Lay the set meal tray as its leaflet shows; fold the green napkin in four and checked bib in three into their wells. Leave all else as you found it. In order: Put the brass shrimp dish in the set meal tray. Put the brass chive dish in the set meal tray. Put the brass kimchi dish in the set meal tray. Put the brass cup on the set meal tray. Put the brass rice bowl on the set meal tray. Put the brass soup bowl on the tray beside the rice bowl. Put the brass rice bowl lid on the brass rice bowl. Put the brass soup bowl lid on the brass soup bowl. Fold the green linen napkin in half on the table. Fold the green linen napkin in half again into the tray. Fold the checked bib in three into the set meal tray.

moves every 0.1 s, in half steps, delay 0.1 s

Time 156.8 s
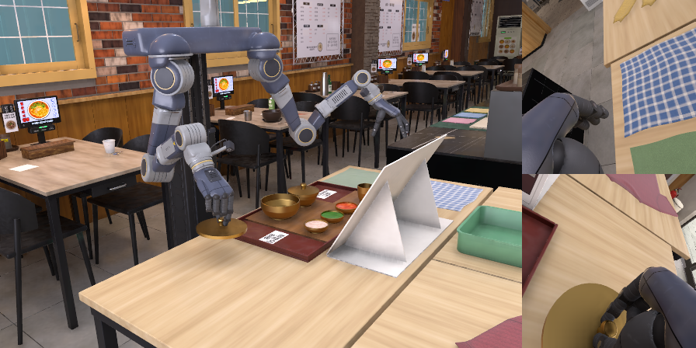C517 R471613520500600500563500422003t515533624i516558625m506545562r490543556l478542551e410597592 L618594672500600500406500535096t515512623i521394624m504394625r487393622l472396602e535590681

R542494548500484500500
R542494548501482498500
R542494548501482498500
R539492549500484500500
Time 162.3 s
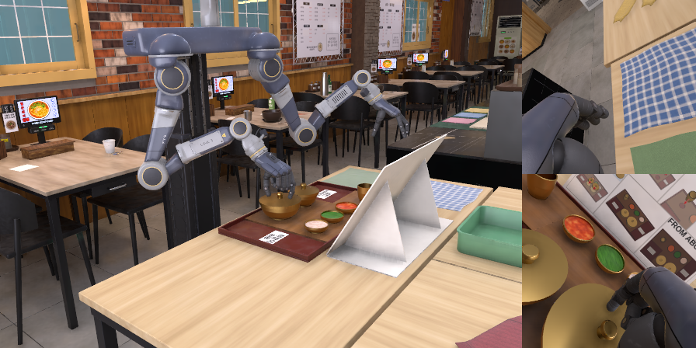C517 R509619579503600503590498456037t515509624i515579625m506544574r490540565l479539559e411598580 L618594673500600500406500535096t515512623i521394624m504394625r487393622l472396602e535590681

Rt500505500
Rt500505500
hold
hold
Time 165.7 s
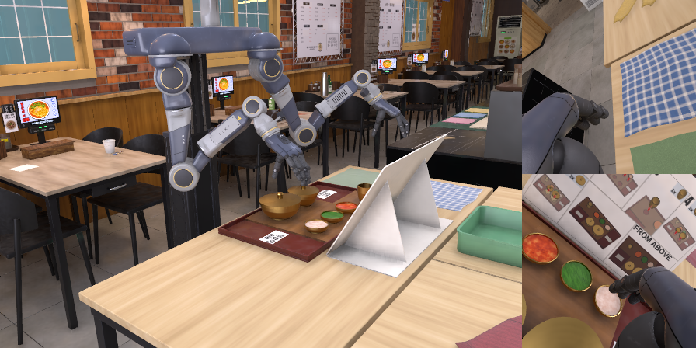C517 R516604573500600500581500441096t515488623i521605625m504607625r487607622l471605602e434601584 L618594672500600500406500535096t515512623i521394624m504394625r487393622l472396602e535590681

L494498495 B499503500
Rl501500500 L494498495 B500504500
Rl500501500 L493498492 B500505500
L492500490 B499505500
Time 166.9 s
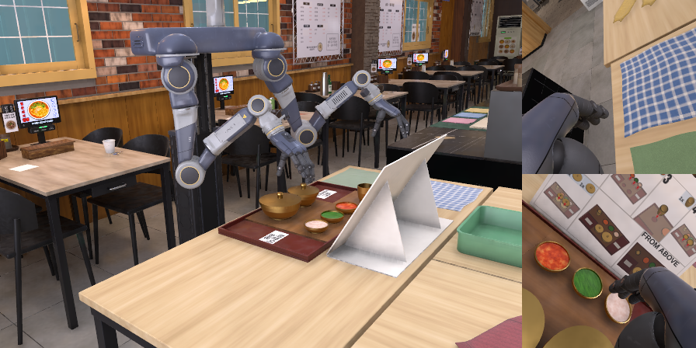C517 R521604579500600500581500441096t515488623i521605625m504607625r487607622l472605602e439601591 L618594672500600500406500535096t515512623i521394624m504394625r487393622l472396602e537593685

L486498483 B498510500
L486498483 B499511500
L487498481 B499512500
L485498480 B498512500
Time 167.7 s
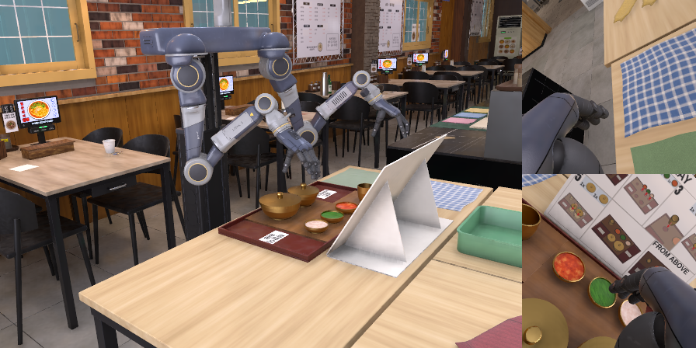C517 R526603588500600500581500441096t515488623i521605625m504607625r487607622l472605602e444601600 L618594673500600500406500535096t515512623i521394624m504394625r487393622l472396602e539595691

L482498476 B498514500
L482500476 B498514500
L480500476 B498515500
L481498474 B498516500
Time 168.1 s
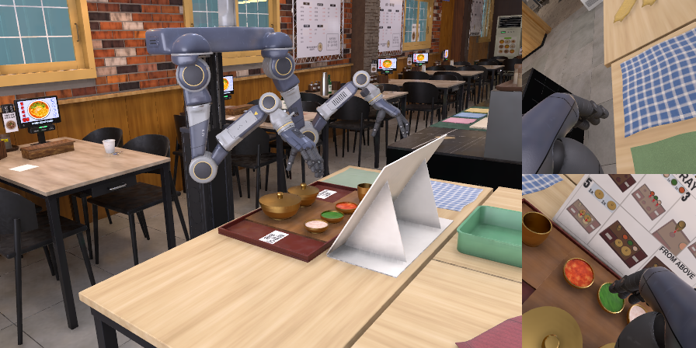C517 R530604593500600500581500441096t515488623i521605625m504607625r487607622l472605602e448601605 L618594673500600500406500535096t515512623i521394624m504394625r487393622l472396602e540596694

L481498474 B498515500
L481498474 B498515500
L479498473 B497516500
L479498473 B497517500
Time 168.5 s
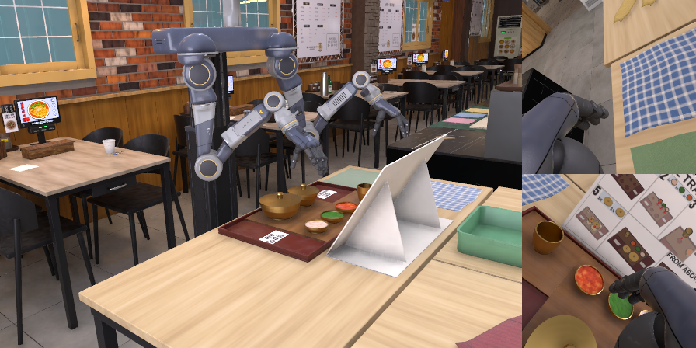C517 R533604599500600500581500441096t515488623i521605625m504607625r487607622l472605602e452601611 L618594672500600500406500535096t515512623i521394624m504394625r487393622l472396602e542597698

L479498473 B498517500
L481498474 B498517500
L480500471 B497516500
L478498470 B497516500
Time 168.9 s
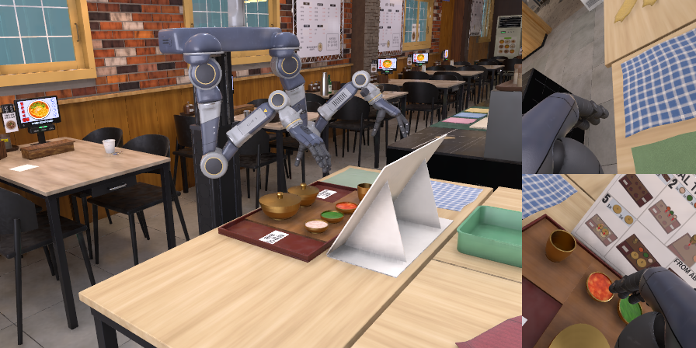C517 R537604606500600500581500441096t515488623i521605625m504607625r487607622l472605602e456601617 L618594673500600500406500535096t515512623i521394624m504394625r487393622l472396602e544597703

L478496472 B498517500
L478498470 B498518500
L482500472 B497518500
L480500471 B497517500
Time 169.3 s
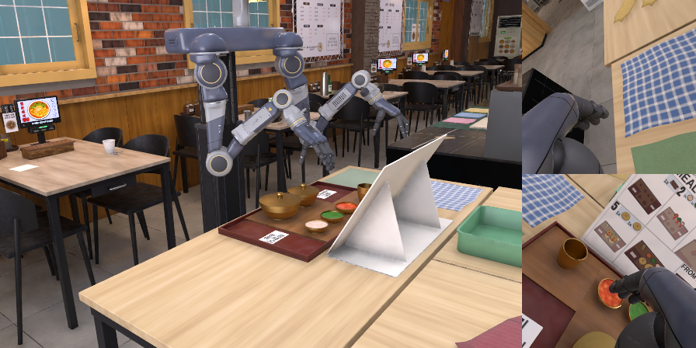C517 R541604612500600500581500441096t515488623i521605625m504607625r487607622l472605602e460601624 L618594673500600500406500535096t515512623i521394624m504394625r487393622l472396602e547598708

L478498472 B498517500
L477498469 B498517500
L480498471 B497517500
L480498471 B497517500
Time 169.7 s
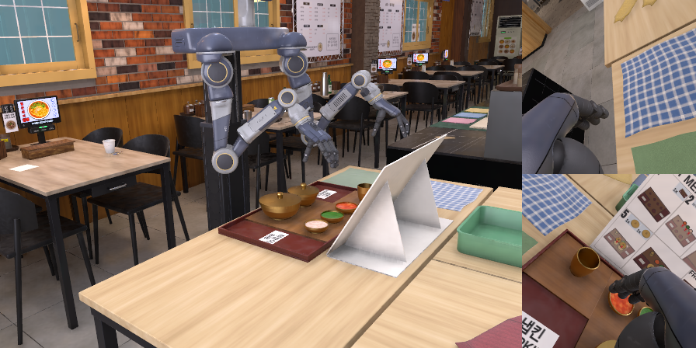C517 R545604618500600500581500441096t515488623i521605625m504607625r487607622l472605602e464601630 L618594673500600500406500535096t515512623i521394624m504394625r487393622l472396602e550598713

L479498473 B498517500
L479500473e502500501 B498517500
L479500473 B497517500
L479498473 B497517500
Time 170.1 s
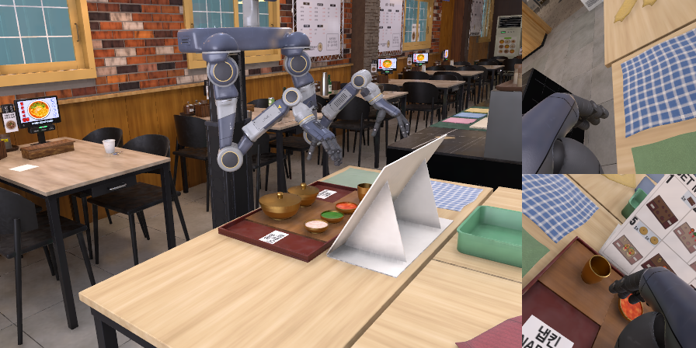C517 R550604625500600500581500441096t515488623i521605625m504607625r487607622l472605602e468601637 L619594673500600500406500535096t515512623i521394624m504394625r487393622l472396602e554598719

L479498473 B498517500
L481498474 B498516500
L482498472 B497516500
L481498474 B497516500
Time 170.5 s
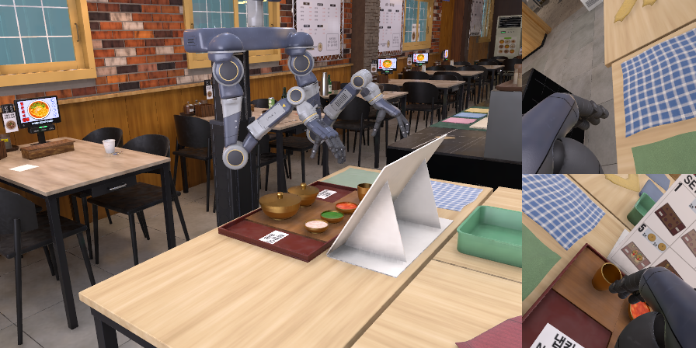C517 R554604631500600500581500441096t515488623i521605625m504607625r487607622l472605602e472601643 L619594673500600500406500535096t515512623i521394624m504394625r487393622l472396602e559598723

L479498475 B498515500
L480498476 B498515500
L483500475 B498515500
L482500476 B498515500
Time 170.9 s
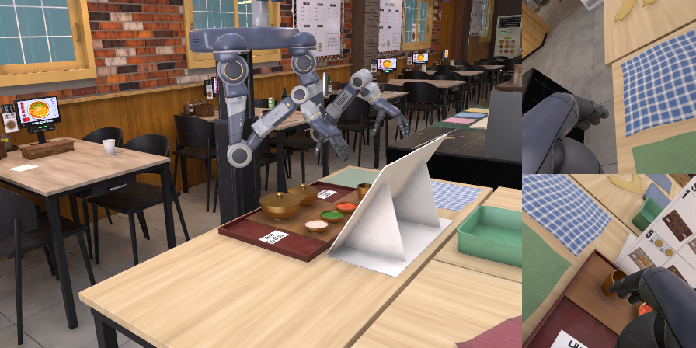C517 R557604637500600500581500441096t515488623i521605625m504607625r487607622l472605602e476601649 L618594673500600500406500535096t515512623i521394624m504394625r487393622l472396602e563598728

L482498476 B498514500
L484498477 B498514500
L483498479 B498513500
L483498479 B498513500
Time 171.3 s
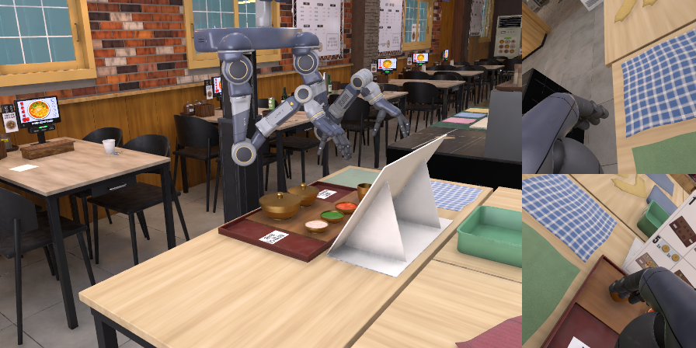C517 R561604642500600500581500441096t515488623i521605625m504607625r487607622l472605602e479601654 L619594673500600500406500535096t515512623i521394624m504394625r487393622l472396602e568598731

L483500479 B498512500
L485500480 B498512500
L486498483 B498512500
L486498483 B498511500
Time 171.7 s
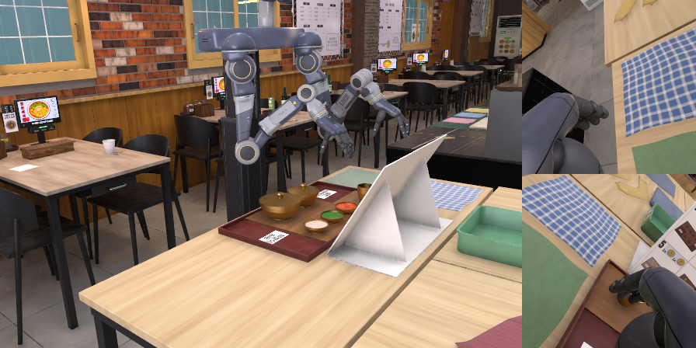C517 R563604647500600500581500441096t515488623i521605625m504607625r487607622l472605602e482601658 L619594673500600500406500535096t515512623i521394624m504394625r487393622l472396602e572597734

L488500483 B499510500
L488500483 B499510500
L488498483 B499510500
L489498486 B498509500
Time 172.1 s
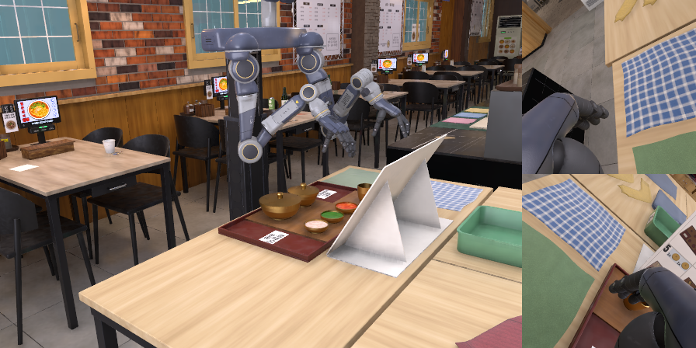C517 R566604650500600500581500441096t515488623i521605625m504607625r487607622l472605602e484601662 L619594673500600500406500535096t515512623i521394624m504394625r487393622l472396602e576597736

L488498488 B499508500
L488498488 B499507500
L490498489 B499507500
L492500490 B499507500
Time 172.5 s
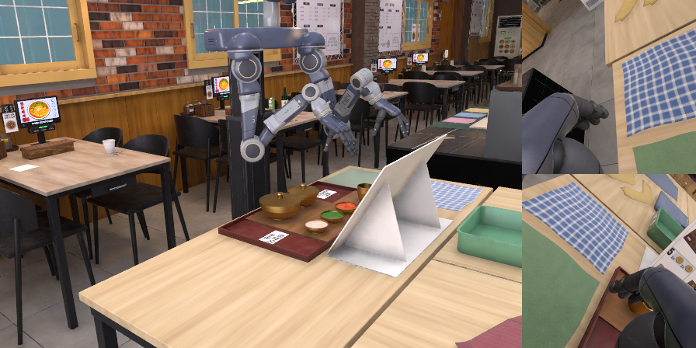C517 R568603654500600500581500441096t515488623i521605625m504607625r487607622l472605602e486601665 L619594673500600500406500535096t515512623i521394624m504394625r487393622l472396602e579596738

L493500492 B499506500
L493498492 B499505500
L493498492e510496498 B499504500
L494498495e509496500 B500504500
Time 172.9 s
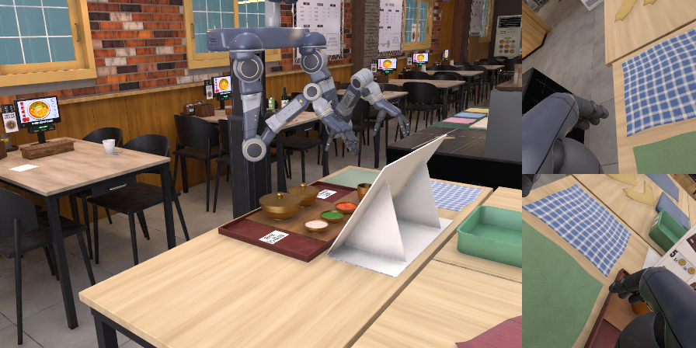C517 R569604656500600500581500441096t515488623i521605625m504607625r487607622l472605602e487601667 L619594674500600500406500535096t515512623i521394624m504394625r487393622l472396602e581596739

L495498496 B500503500
L495500496 B500503500
hold
L496498498
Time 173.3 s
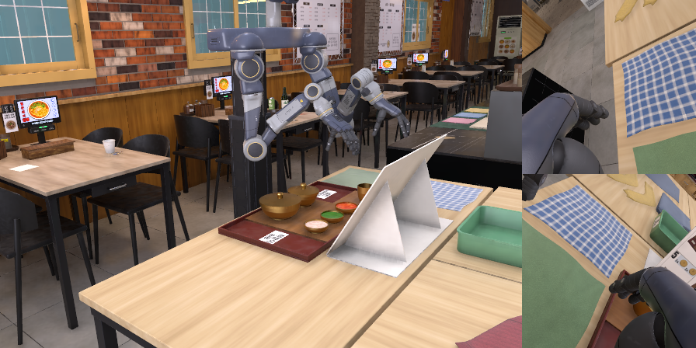C517 R570604657500600500581500441096t515488623i521605625m504607625r487607622l472605602e488601668 L619594674500600500406500535096t515512623i521394624m504394625r487393622l472396602e582595740

L496498498
hold
hold
hold
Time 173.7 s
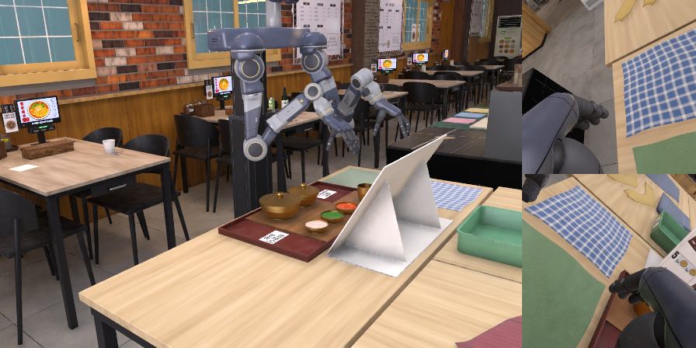C517 R570604657500600500581500441096t515488623i521605625m504607625r487607622l472605602e488601668 L619594673500600500406500535096t515512623i521394624m504394625r487393622l472396602e583595739

R502506501t500501500i500498500m500498500r500499500l500499501 L495508506500504500500t500499500i500501500m500502500r500502500l500501501
R504514500t500509501i500490501m500489500r500490500l500493504 L492520512500510500500t500490501i500510501m500510500r500510500l500507504
R506522496500498500500t500513501i500489500m500487500r500488500l500491505 L490530517500514500500t500489501i500513501m500512500r500512500l500508504
R507528494498496499500t500515501i500491499m500487500r500489500l500490505 L488536521498518499500t500485501i500514501m500512500r500512500l501508504
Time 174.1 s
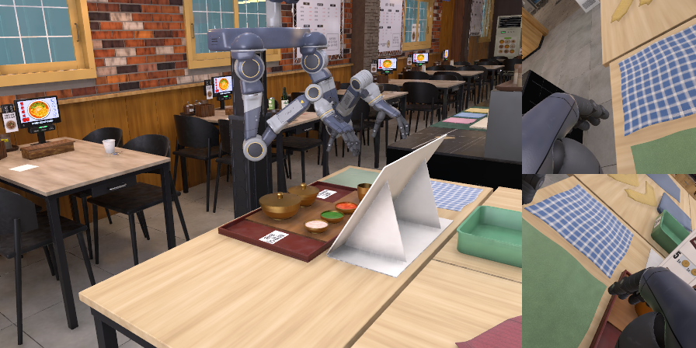C517 R571606657500600500581500441091t515493624i521597626m504600625r487601622l472600604e487601668 L618597675500600500408500539091t515506624i521401625m504400625r488399622l472399604e577598743

R511534494t500513500i500492499m500488500r500489500l500490504 L487542525498520499500t500487500i500512500m500512500r500512500l501509504
R513536495499498497500t500512500i500488500m500488500r500489500l500489503 L486546526499520497500t500487500i500512500m500512500r500512500l500507503
R511536494t500512500i500487500m500488500r500489500l500489501 L484546526499522497500t500488500i500510500m500512500r500512500l500510502
R511536494498496499500t500503500i500499500m500499500l500494500 L484546526500522500500t500498500i500500499m500501500r500506500l500508501
